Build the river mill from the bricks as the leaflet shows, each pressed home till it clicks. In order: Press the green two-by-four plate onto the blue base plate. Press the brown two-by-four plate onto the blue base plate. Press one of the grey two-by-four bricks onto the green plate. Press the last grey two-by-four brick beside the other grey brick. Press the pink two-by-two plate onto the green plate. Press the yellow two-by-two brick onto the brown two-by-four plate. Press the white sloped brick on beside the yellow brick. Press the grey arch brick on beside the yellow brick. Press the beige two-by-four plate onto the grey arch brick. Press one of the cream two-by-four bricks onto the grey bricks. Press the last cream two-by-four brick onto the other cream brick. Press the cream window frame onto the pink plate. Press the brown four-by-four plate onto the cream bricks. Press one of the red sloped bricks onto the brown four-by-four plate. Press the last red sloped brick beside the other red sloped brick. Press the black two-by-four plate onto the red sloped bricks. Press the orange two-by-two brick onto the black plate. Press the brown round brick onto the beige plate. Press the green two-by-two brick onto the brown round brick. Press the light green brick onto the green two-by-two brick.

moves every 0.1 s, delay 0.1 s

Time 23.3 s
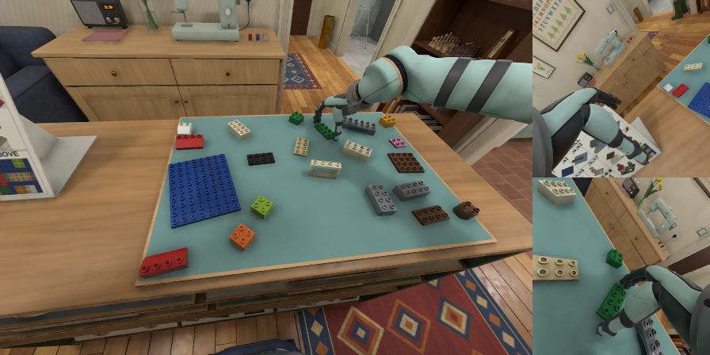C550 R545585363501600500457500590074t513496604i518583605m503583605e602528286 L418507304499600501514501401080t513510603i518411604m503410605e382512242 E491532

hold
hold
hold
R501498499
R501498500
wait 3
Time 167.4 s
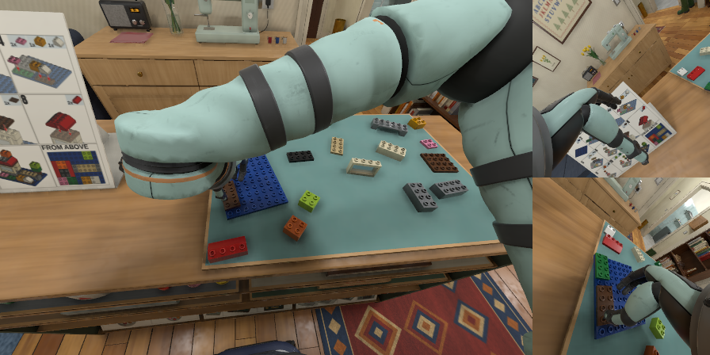C550 R485579308500600500533500594040t513514604i518567605m503567605e548514297 L418509304499600501514501401080t513510603i518411604m503410605e382513242 E491532

R501498499500481501500t500505500i500497500m500498500e517508505
R501499499500482501500t500496501i500501501
R501499500500482500500
R501498500500481500500t500497500
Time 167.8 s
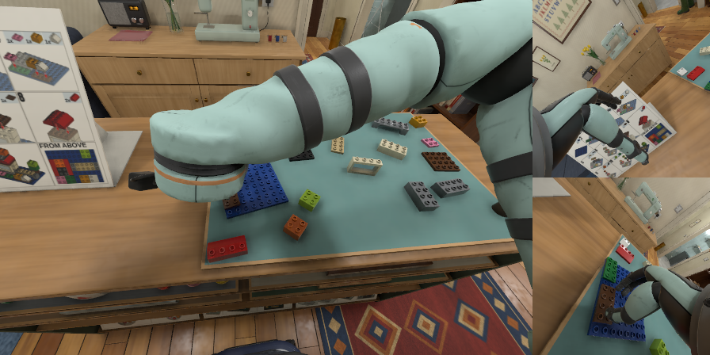C550 R485578307500600500505500600034t513517605i518563605m503564605e555515298 L419508304500600501514501401080t513510603i518411604m503410605e383513242 E491532

R501498499500481500500
R501498499500482500500
R501499499500482500500
R502499499500482501500
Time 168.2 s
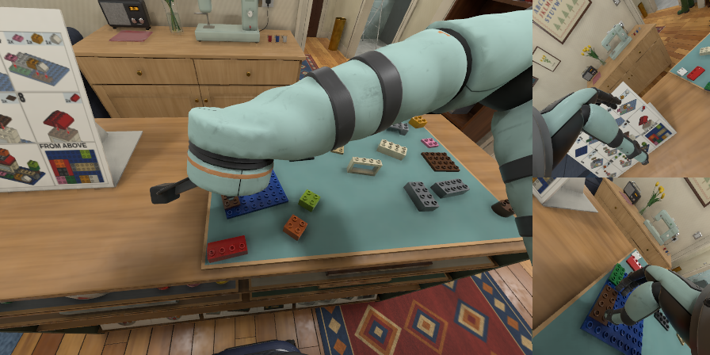C550 R485578307500600500476500597037t513515604i518564606m503564605e562517298 L418508304499600501514501401080t513510603i518411604m503410605e382513242 E491532

R502500500499484501500
R502502500500486500500
R501503500500490500500
R500502500500493500500
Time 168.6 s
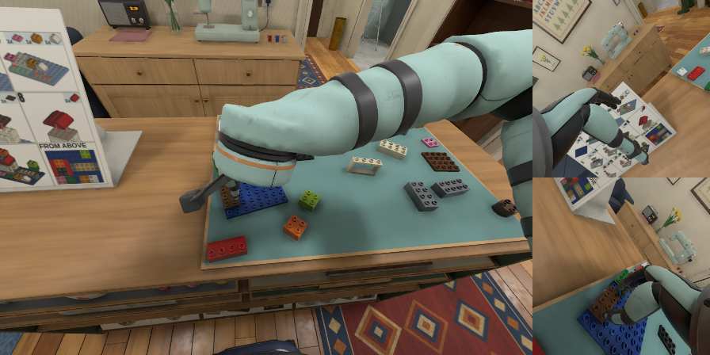C550 R486580307500600500454500589037t513515604i518564606m503564605e569520299 L418508304499600501514501401080t513510603i518411604m503410605e382513242 E491532

R500501499500496500500
hold
hold
hold
R501500499
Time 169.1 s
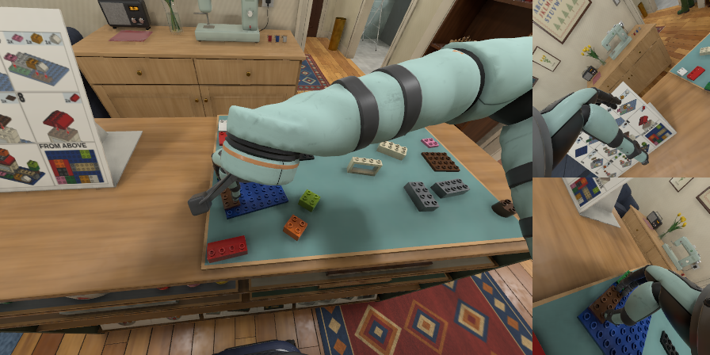C550 R486580307500600500450501587037t513515604i518564606m503564605e570522299 L418508304499600501514501401080t513510603i518411604m503410605e382513242 E491532

R501501499
R501502499
R501502499
R501503499
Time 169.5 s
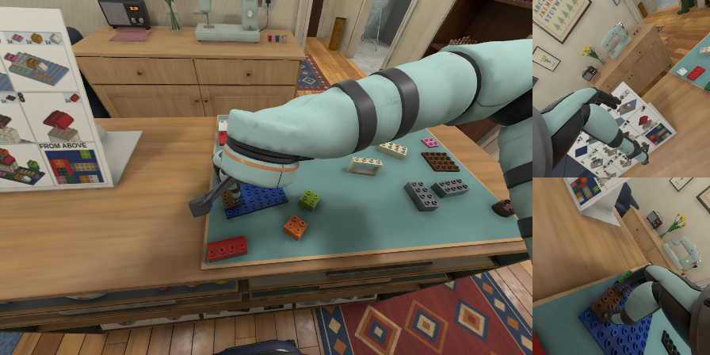C550 R486581308500600500450500587037t513515604i518564606m503564605e570522299 L418508304499600501514501401080t513510603i518411604m503410605e382513242 E491532

R501504499
R501505499
R501505499
R501505499
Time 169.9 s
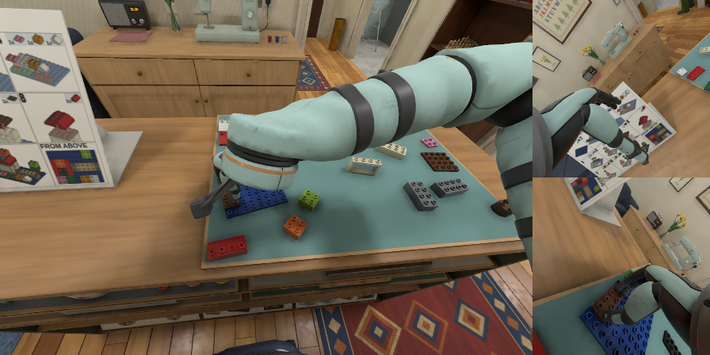C550 R485582308500600500450500587037t513515604i518564606m503564605e570523300 L418508304499600501514501401080t513510603i518411604m503410605e382513242 E491532

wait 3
R501505499
R501506499i500500499m500500501
hold
hold
Rm501500501
Ri500500501
R502506499
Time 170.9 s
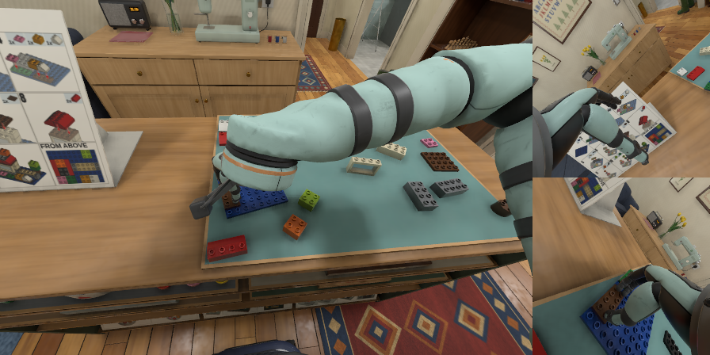C550 R485582308500600500450500587037t513515604i518564605m503564605e570523300 L418508304499600501514501401080t513510603i518411604m503410605e382513243 E491532

R502505499m501501502
R501501499
R501496499t500501501
R501490499m500501501
R501486499t499500500
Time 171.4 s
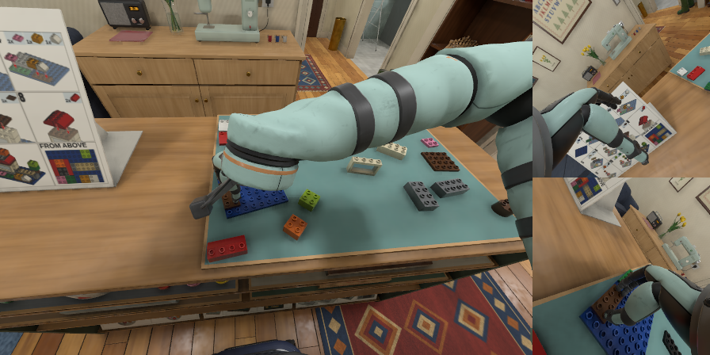C550 R486582307500600500450500587036t513515605i518564606m504564606e570523300 L418508304499600500514501401080t513510603i518411604m503410605e382513242 E491532

R501489498t500500499m499500499
hold
hold
hold
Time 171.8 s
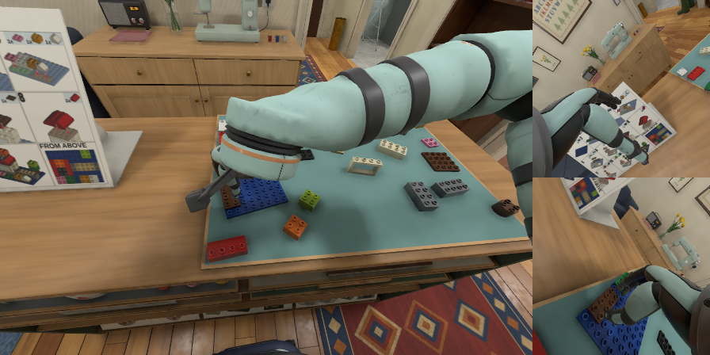C550 R486578307500600500450500587036t513515604i518564606m503564606e570521299 L418508304499600501514501401080t513510603i518411604m503410605e382513242 E491532

R501499500
hold
R502496499t500494501i500506500m500505500
R505492499t500489501i500511500m500511500
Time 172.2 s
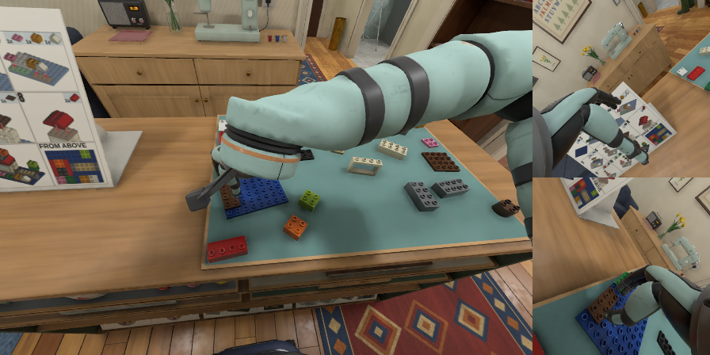C550 R486578307500600500450501587036t513515604i518564606m503564605e570521299 L418508304499600501514501401080t513510603i518411604m503410605e382513242 E491532

R509488499500501501500t500484501i500516500m500515500
R514485500500502500500t500483500i500514500m500516500
R523487500500503500500i500511499
R533492499500504500500t500494499
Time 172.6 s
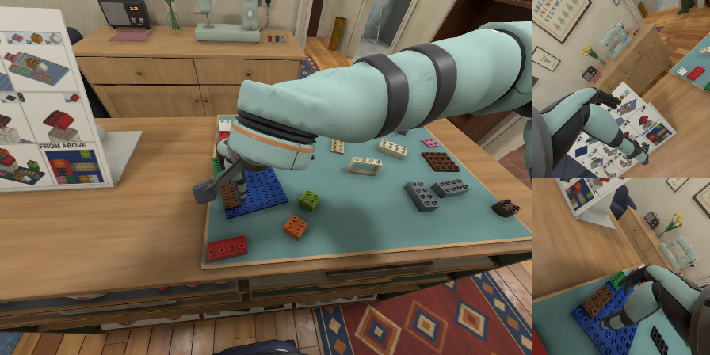C550 R489574308500600500451500587066t513500605i518579606m503578606e574518297 L418508304499600501514501401080t513510603i518411604m503410605e382513242 E491532

R540497499500505500500
R544499501500506500500i500501500
R545500502499506499500
R545499502499506499500
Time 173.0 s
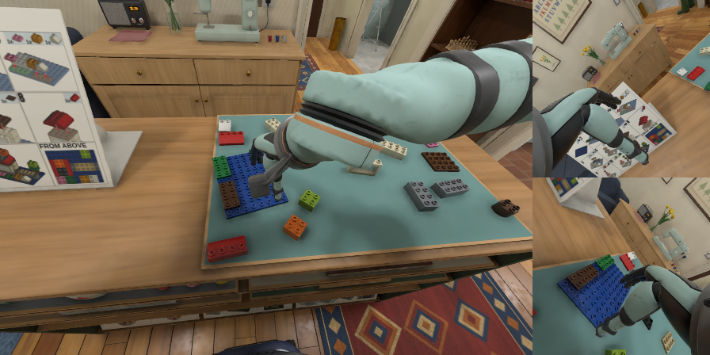C550 R505572308499600500458500591077t513494604i518584605m503584606e590518291 L418508304499600501514501401080t513510603i518411604m503410605e382513242 E491532

R545498501500506499500
R544498499500506499500
R544499499500506500500
R544500499500506500500
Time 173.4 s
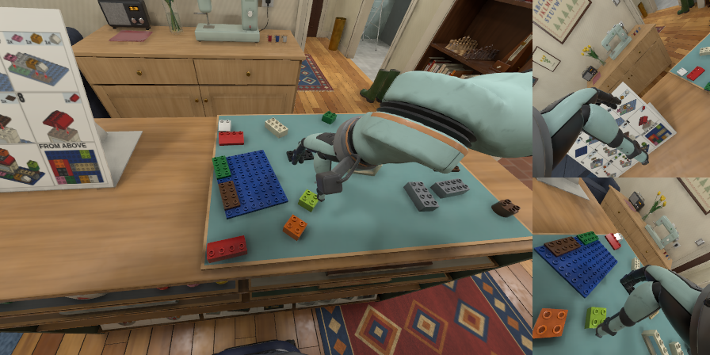C550 R525572308500600500466500594078t512494604i518585605m503584606e607520279 L418508304499600501514501401080t513510603i518411604m503410605e382513242 E491532

R544499499499506499500
R543498499499506499500
R543498500500506499500
R543499500500506499500
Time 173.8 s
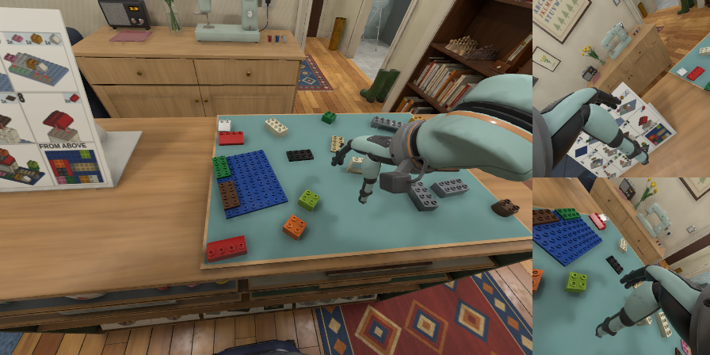C550 R544572308499600499474500597078t512494604i518585605m503584606e621524262 L418508304499600501514501401080t513510603i518411604m503410605e382513242 E491532

R543499500500506499500
R543499501500506500500
R544498501500506500500
R544499501500506499500
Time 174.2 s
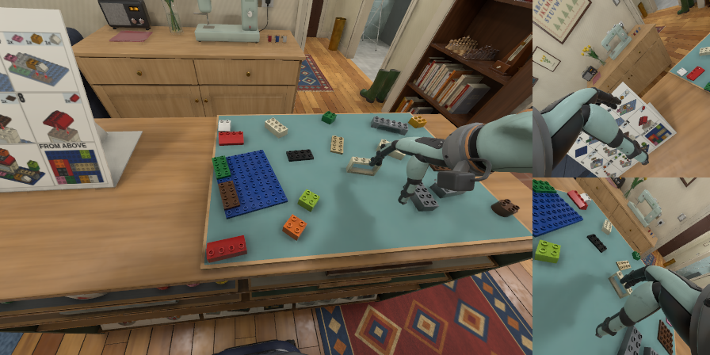C550 R560572309499600500482500598078t512494604i518585605m503584606e629527243 L418508304499600501514501401080t513510603i518411604m503410605e382513242 E491532

R540499501500505499500e504507473
R535500500500505499500
R527504500500504499500
R517510500
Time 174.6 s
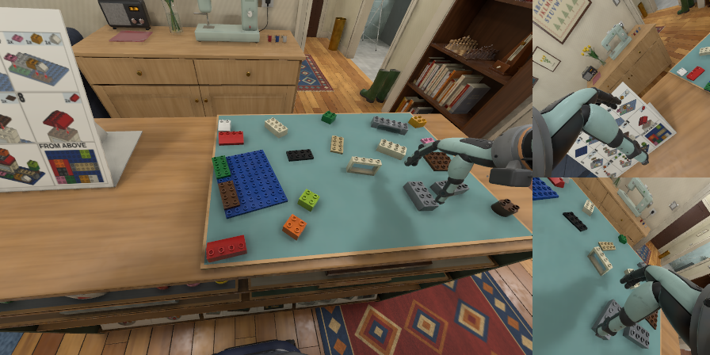C550 R579572310499600500490500600078t512494604i518585605m503584606e631530229 L418508304499600501514501401080t513510603i518411604m503410605e382513242 E491532

R509512500500501500500
R504511499
R501507499
R500503499
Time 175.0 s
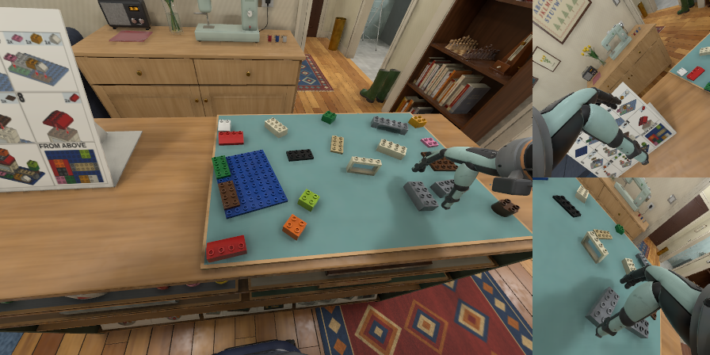C550 R586578310499600499493501600078t512494604i518585605m503584606e630530226 L418508304499600501514501401080t513510603i518411604m503410605e382513242 E491532

hold
hold
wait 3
R499498499
hold
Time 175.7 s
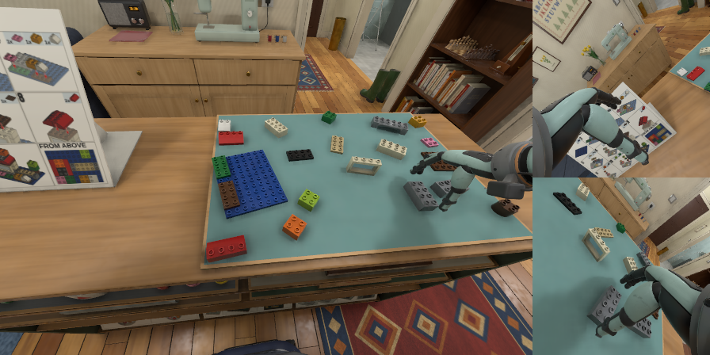C550 R586579310499600499493501600078t512494604i518585605m503584606e630530226 L418508304499600501514501401080t513510603i518411604m503410605e382513242 E491532

R499499499
hold
hold
R500502499
R500505499
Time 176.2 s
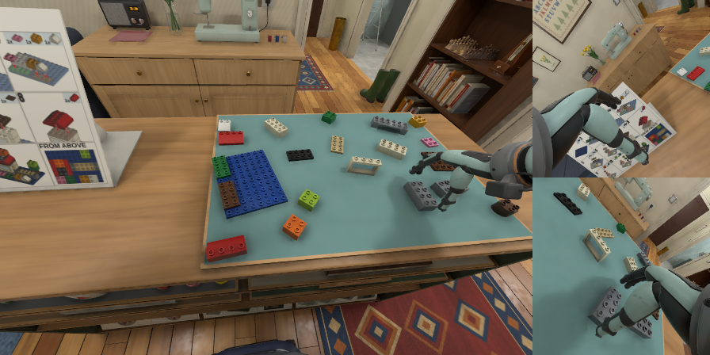C550 R585579310499600499493501600078t512494604i518585605m503584606e630530226 L418508304499600501514501401080t513510603i518411604m503410605e382513242 E491532

R500506498
R500507498
R500507499
R499507499
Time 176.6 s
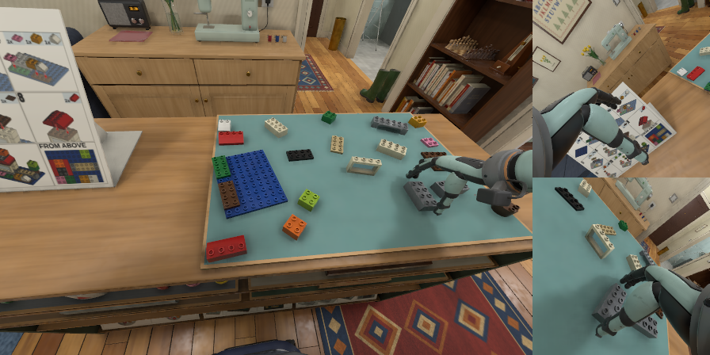C550 R585582310500600499493501600078t512494604i518585605m503584606e630530226 L418508304499600501514501401080t513510603i518411604m503410605e382513242 E491532

R499504499
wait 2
Rt500503500i500497500m500498500
Rt500509500i500491500m500492500
Rt500512500i500488500m500489500
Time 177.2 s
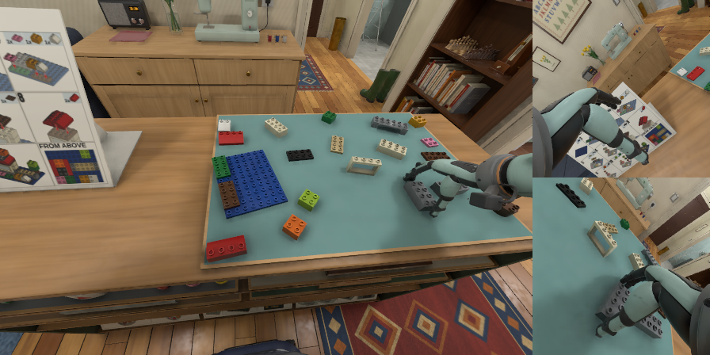C550 R585585310500600499493501600077t513495604i518584605m503584606e630530227 L418508304499600501514501401080t513510603i518411604m503410605e382513242 E491532

Rt500508500i500493500m500493500
Rt500508500i500495500
R500499499t501521498i500487499m500493499
Rt502532495i499479498m500489498
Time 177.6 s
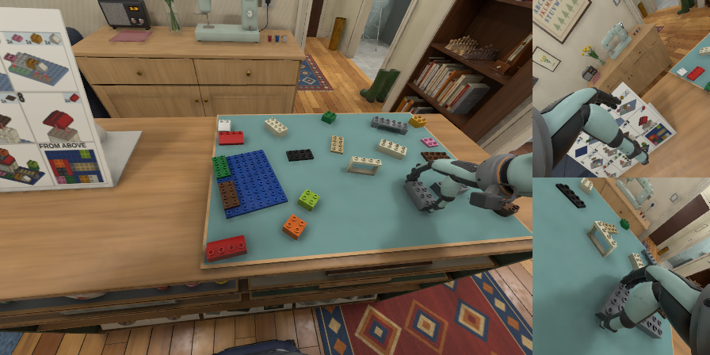C550 R585585310499600499493501600058t513505605i518574605m503576606e630530227 L418508304499600501514501401080t513510603i518411604m503410605e382513242 E491532

Rt502531494i499479497m500488498
Rt501525496i499482498
Rt501519497i500486499m501492499
Rt501514499i500490500m501493500
R500499498500501500500t501511499i500492500m500495500
Rt500508500i500494500m500495500
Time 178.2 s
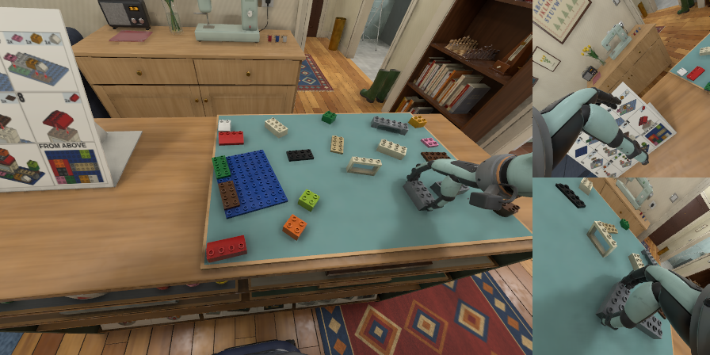C550 R585585310500600500493500600053t513507604i518573605m504573605e630530227 L418508304499600501514501401080t513510603i518411604m503410605e382513242 E491532

Rt500506500i500494500m500496500
R500498499t500507500
R500494499t500510500i500492500m500494500e501503503
R500489498t501514499i500490500m500494500
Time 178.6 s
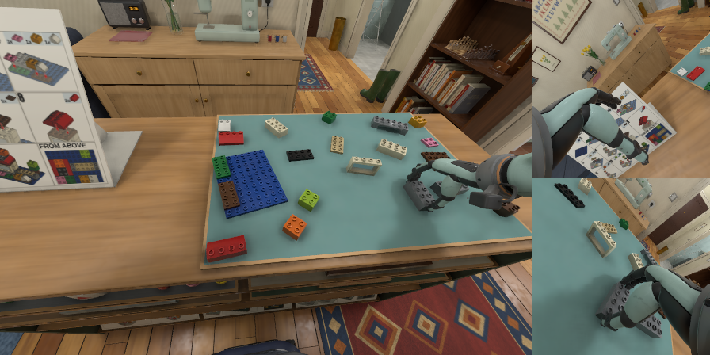C550 R585584310500600499494501600054t513506605i518572605m504573605e630530227 L418508304499600501514501401080t513510603i518411604m503410605e382513242 E491532

R497481499t501515499
R493474501500499500500t501513499
R485471503500498500500t500512499i500492499
R476472504500498500500t500511499i500493499
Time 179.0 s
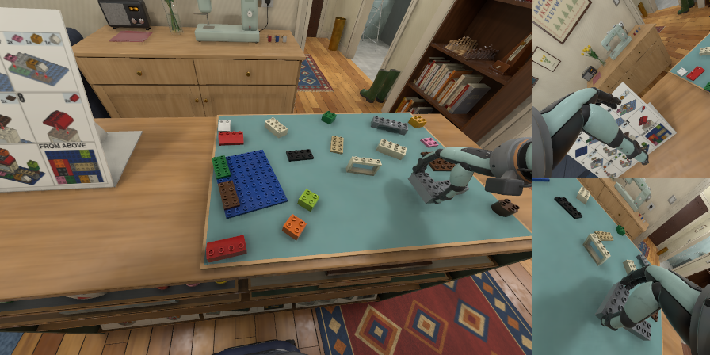C550 R583576310499600499493501600053t513507605i518571605m504572606e630530227 L418508304499600501514501401080t513510603i518411604m503410605e382513242 E491532

R466482506500498500500m500496499
R459492508500497500500t501509500i500494500
R457497508500497500500t501508500i499495500m500497499
R457498507501497500500t501507500i499496500m500498500
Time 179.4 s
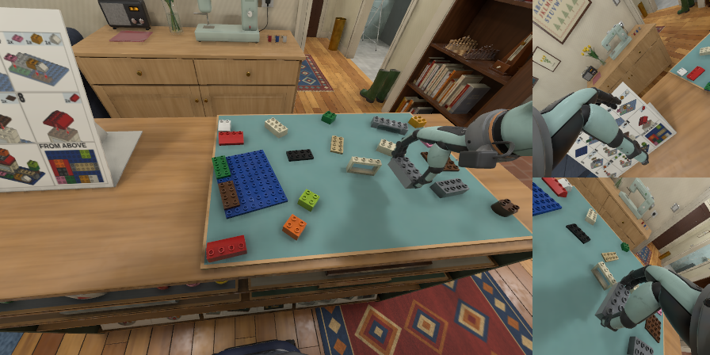C550 R570570313500600499490501599053t512506604i518571605m504572605e629528241 L418508304499600501514501401080t513510603i518411604m503410605e382513242 E491532

R457499506501497500500t500507500
R458500506500496501500i500496500e480493543
R458500506500496501500
R458499506501497500500t500508500
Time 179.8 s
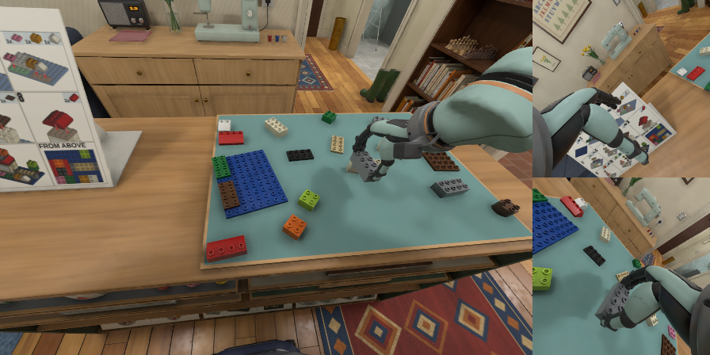C550 R549570317500600499484501599054t513506604i517571605m503572605e622525260 L418508304499600501514501401080t513510603i518411604m503410605e382513242 E491532

R458498507501497500500i500495500
R457497507500497501500
R456498506500497501500m500497500
R456499506501496500500t500509500
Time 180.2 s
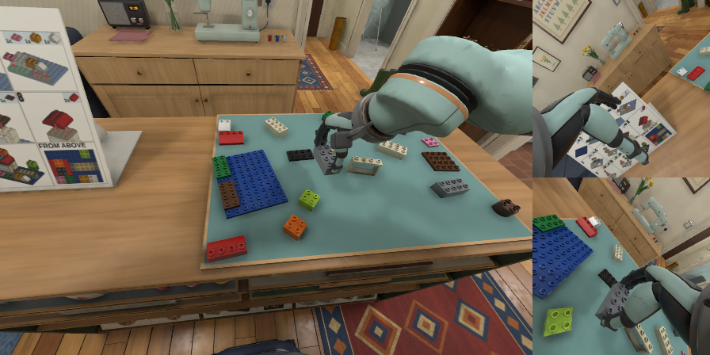C550 R530570320500600499480501598054t513506604i518572605m503572605e609522278 L418508304499600501514501401080t513510603i518411604m503410605e382513242 E491532

R456499506501496500500
R457499507501497501500
R458499507500497501500
R457498506500497501500i500494500
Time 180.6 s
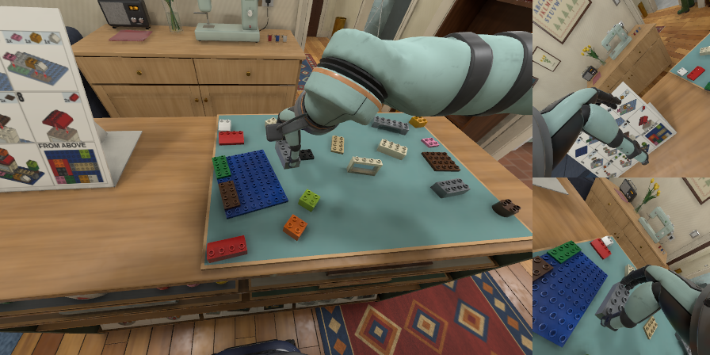C550 R510570323501600499475501597053t513506605i518572605m503572606e593521290 L418508304499600501514501401080t513510603i518411604m503410605e382513242 E491532

R458498506501497501500
R460498506501497501500t500510499m500496499
R466502506501497501500
R473508505501497501500
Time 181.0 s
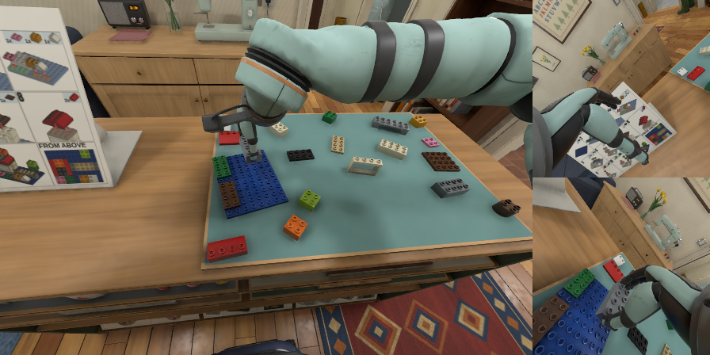C550 R492570326500600499471501596053t512506604i518572605m503572605e576520297 L418508304499600501514501401080t513510603i518411604m503410605e383513242 E491532

R483513503
R491516502t500508500i500495500m500497500
R497515500t500507500
R500511499t500506500i500496500m500498500
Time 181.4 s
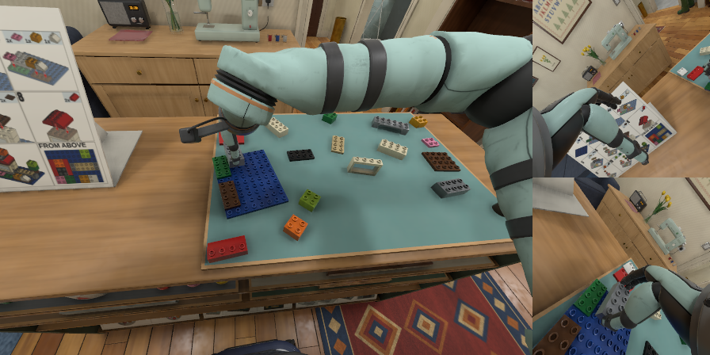C550 R485577328500600499469501595053t512506604i518572605m503572605e567524300 L418508304499600501514501401080t513510603i518411604m503410605e383513242 E491532

R501506499
hold
R502499499t501507500
hold
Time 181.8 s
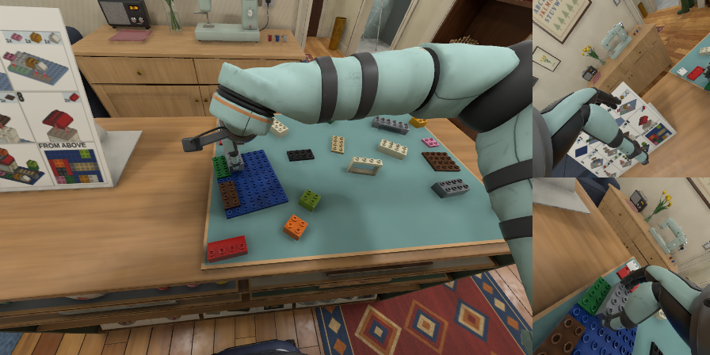C550 R484579328500600499469500595054t512506604i518572605m503572605e567526301 L418508304499600501514501401080t513510603i518411604m503410605e382513242 E491532

hold
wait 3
R502499499
hold
hold
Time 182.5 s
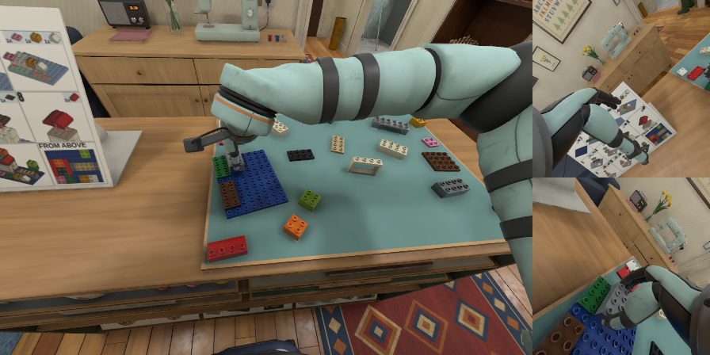C550 R485579328500600499469500595054t513506604i518572605m503572605e567526301 L418508304499600501514501401080t513510603i518411604m503410605e383513242 E491532

R501498499
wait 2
R501500500500499499500
R502502501
R502503500500500499500
R501503500
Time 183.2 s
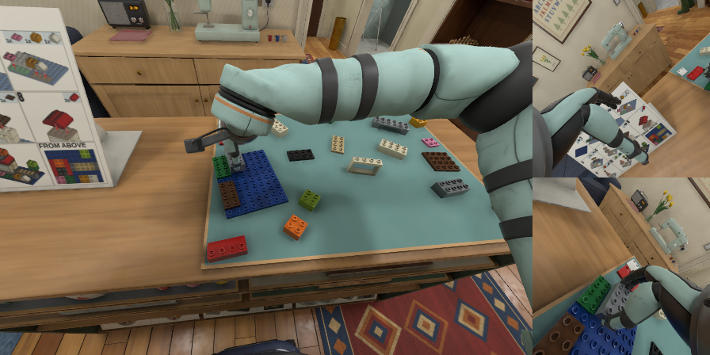C550 R485580328501600499468501595054t513506604i518572605m503572605e567526301 L418508304499600501514501401080t513510603i518411604m503410605e383513242 E491532

hold
R500500499
hold
hold
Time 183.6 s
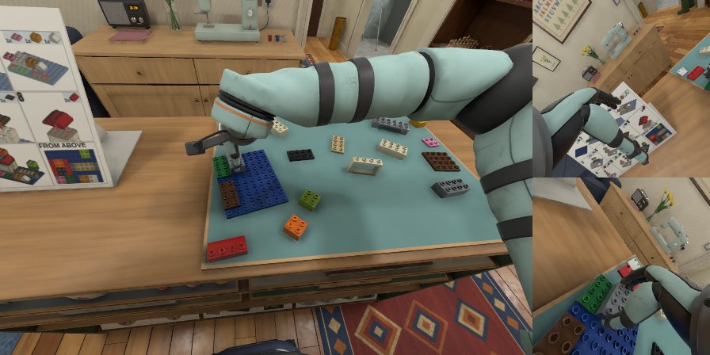C550 R485581329501600499469501595054t513506604i518572605m503572605e566526301 L418508304499600501514501401080t513510603i518411604m503410605e383513242 E491532

hold
R501500498
R501501498501499500500
R501501498
R501501499t500510500i500493500m500495500
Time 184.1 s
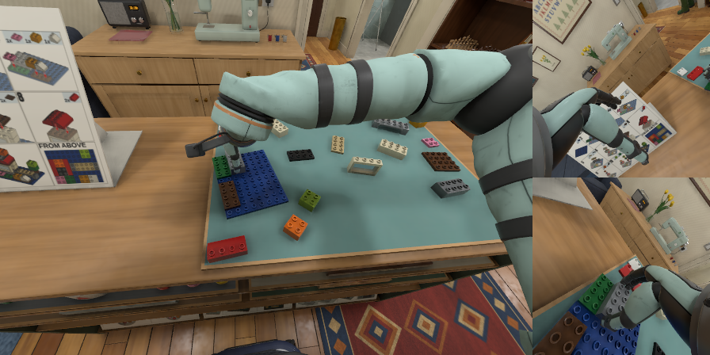C550 R485582328501600500468500595055t513505604i518573605m503573605e566527301 L418508304499600501514501401080t513510603i518411604m503410605e382513242 E491532

R501502499t500511500
R501502499
R501502499
Rt500512499i499492500m500495499
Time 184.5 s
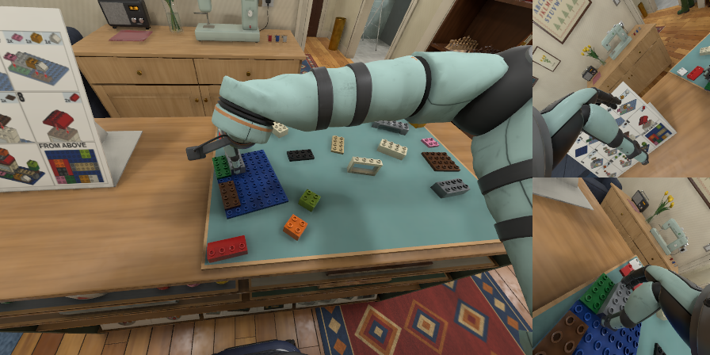C550 R485583328501600500468500595055t513506604i518572605m503573605e566527302 L418508304499600501514501401080t513510603i518411604m503410605e382513242 E491532

hold
hold
Rt501514499i500490499m500494499
Rt501518499i500488499m500493500
Ri500487499
Rt501519499m500493500
Rt501518498
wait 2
Rt501516499i500490500m500494500
R501499499t500506501i500497501m501500500
R501498499t500495501i500506501m500506500
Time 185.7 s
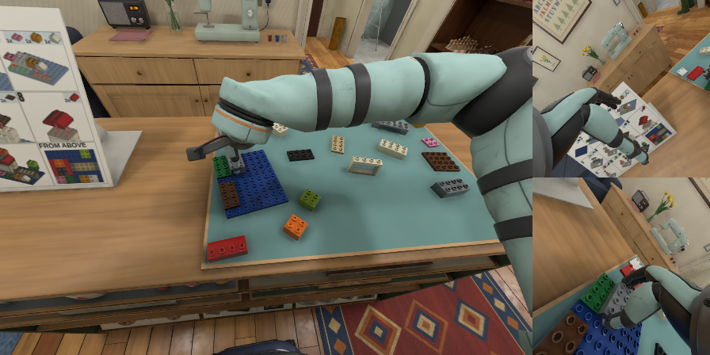C550 R485583328502600500468500595053t513507604i518572605m503573606e566527302 L418508304499600501514501401080t513510603i518411604m503410605e382513242 E491532

R501496499t500491500i500508500m500508500
R501491499i500507499
R501487499
R501486499
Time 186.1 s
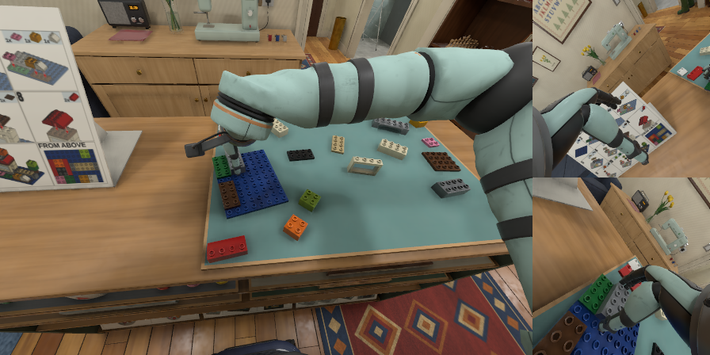C550 R485581328502600500468500595069t513499605i518580605m503580606e566526301 L418508304499600501514501401080t513510603i518411604m503410605e383513242 E491532

R501487499
R501492499
hold
hold
